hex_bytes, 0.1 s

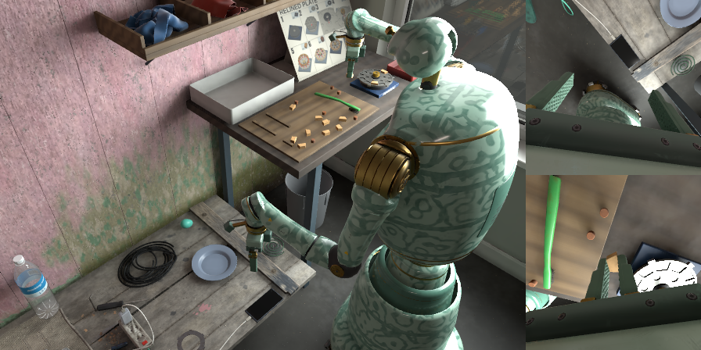R 339 839 1569, 0 100 -1, 22 1 98, 15. L -23 1116 896, 0 100 0, 16 0 99, 110. Base. Camera 1746, 0 66 75, 100 0 0

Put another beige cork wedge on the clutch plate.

72F90E7FC80781A824EC2800800800800800800000800800800
